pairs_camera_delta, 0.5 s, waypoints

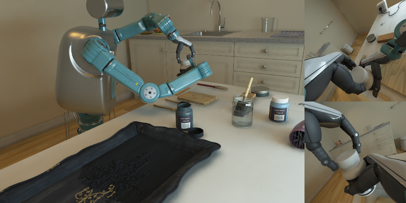R 170 -156 1429, -68 19 71, 65 -30 70, 54, tips 15 12 126, 21 88 128, 4 73 126. L 179 -222 1392, 7 94 34, -95 16 -27, 52, tips 15 -12 125, 21 -79 125, 4 -79 125. Camera 1220, -7 -94 -34

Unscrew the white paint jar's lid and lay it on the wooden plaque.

R: position x=+0 y=+0 z=+0 rotation rx=-0.1 ry=+0.0 rz=-0.1 grip=-15 thumb thumb_x=+3 thumb_y=+20 thumb_z=-1 index index_x=+0 index_y=-13 index_z=+0 middle middle_x=+1 middle_y=-6 middle_z=-2 | L: position x=+0 y=-5 z=-2 rotation rx=+0.0 ry=+0.0 rz=-0.1 grip=-15 thumb thumb_x=+1 thumb_y=-19 thumb_z=-2 index index_x=-1 index_y=+13 index_z=-1 middle middle_x=+0 middle_y=+7 middle_z=-1
